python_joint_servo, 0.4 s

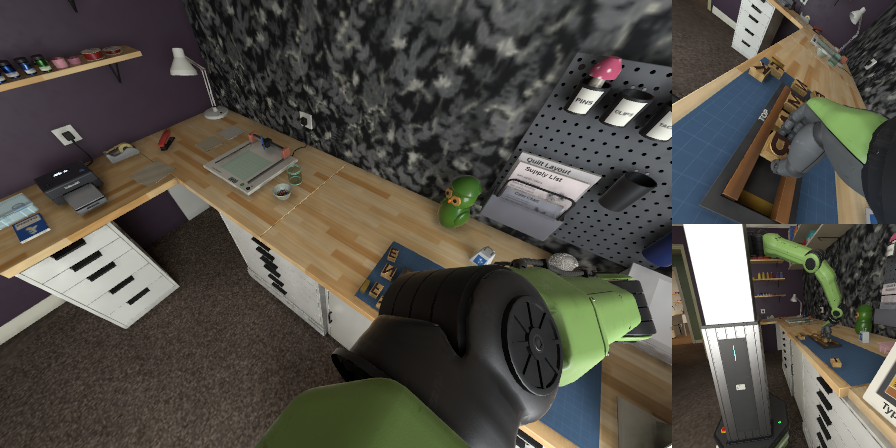R joints -55 49 54 39 46, 28 -548 785, 0 0 -100, 100 8 0, 33, tips 15 22 124, 23 70 126, 6 70 126, -10 43 56. Torso joints 832. Base. Head -48 50. Camera 102 -58 1583, 43 -48 -77, -74 -67 0
arm.servo_j([-0.966, 0.862, 0.948, 0.685, 0.800])
arm.gripper.move(0.033)
arm.move_thumb(0.015, 0.022, 0.124)
arm.move_index(0.023, 0.070, 0.126)
arm.move_middle(0.006, 0.070, 0.126)
arm.move_ring(-0.010, 0.043, 0.056)
torso.move(0.832)
base.move(0.000, 0.000, 0.000)
head.move(-0.837, 0.871)

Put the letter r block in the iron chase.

arm.servo_j([-0.969, 0.864, 0.948, 0.687, 0.802])
arm.gripper.move(0.018)
arm.move_thumb(0.016, 0.037, 0.121)
arm.move_index(0.023, 0.063, 0.124)
arm.move_middle(0.006, 0.062, 0.123)
arm.move_ring(-0.010, 0.042, 0.056)
torso.move(0.823)
